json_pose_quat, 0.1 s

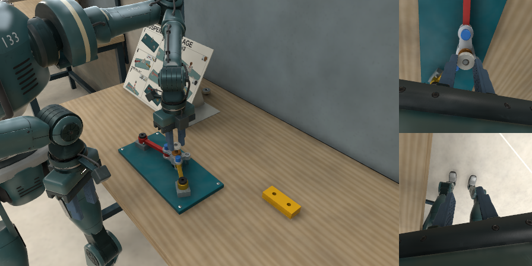R 352 26 153, 0 0 -100, 41 -91 0, 38. L 280 355 96, 0 0 -100, 12 99 0, 28. Base. Camera 859 -147 687, -56 58 -59, 72 69 -1
{"right": {"position": [0.352, 0.026, 0.153], "rotation": [0.001, -0.977, -0.211, 0.002], "gripper": 0.038}, "left": {"position": [0.280, 0.355, 0.096], "rotation": [0.001, -0.062, -0.998, -0.002], "gripper": 0.028}, "base": [0.000, 0.000, 0.000]}

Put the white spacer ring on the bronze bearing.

{"right": {"rotation": [0.000, -0.977, -0.212, 0.002]}, "left": {"position": [0.281, 0.355, 0.089], "gripper": 0.000}}
